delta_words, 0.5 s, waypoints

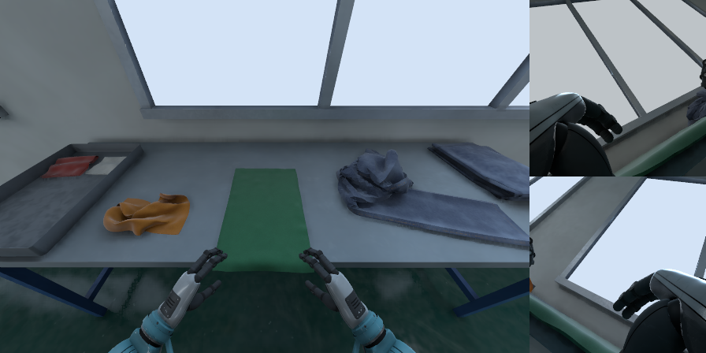R 110 477 191, -55 49 68, -18 -86 48, 70, tips 15 4 125, 21 89 126, 4 90 125. L -118 478 192, 55 49 68, -18 86 -48, 70, tips 15 -4 124, 22 -89 125, 4 -89 125. Base. Head 0 40. Camera 500, 0 64 77, 100 0 0

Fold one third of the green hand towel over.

R down 6 near 1 tipaway 1 open 3t500498500i500501500m500501500 L down 5 tipaway 1 open 3t500502500i500499500m500499500 B500500500
